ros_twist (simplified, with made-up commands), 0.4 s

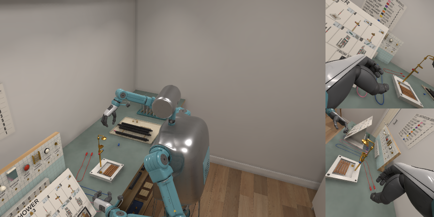R 571 -135 255, 0 0 -100, 49 87 0, 35, tips 15 22 124, 21 72 126, 4 72 125. L 348 303 111, 36 -89 -26, -93 -38 0, 31, tips 15 -23 125, 21 -70 125, 4 -70 125. Base. Camera -218 1090 1125, 28 -84 -46, -94 -35 6

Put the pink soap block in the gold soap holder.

right_twist: {linear: {x: 0.034, y: -0.112, z: -0.060}, angular: {x: 0.01, y: 0.00, z: -0.53}}
right_gripper: {position: 0.036}
right_thumb: {thumb_x: 0.000, thumb_y: 0.000, thumb_z: 0.000}
right_index: {index_x: 0.000, index_y: 0.000, index_z: 0.000}
right_middle: {middle_x: 0.000, middle_y: 0.000, middle_z: 0.000}
left_twist: {linear: {x: 0.000, y: 0.000, z: 0.000}, angular: {x: 0.00, y: 0.00, z: 0.00}}
left_gripper: {position: 0.031}
left_thumb: {thumb_x: 0.000, thumb_y: 0.000, thumb_z: 0.000}
left_index: {index_x: 0.000, index_y: 0.000, index_z: 0.000}
left_middle: {middle_x: 0.000, middle_y: 0.000, middle_z: 0.000}
cmd_vel: {linear: {x: 0.000, y: 0.000}, angular: {z: 0.000}}
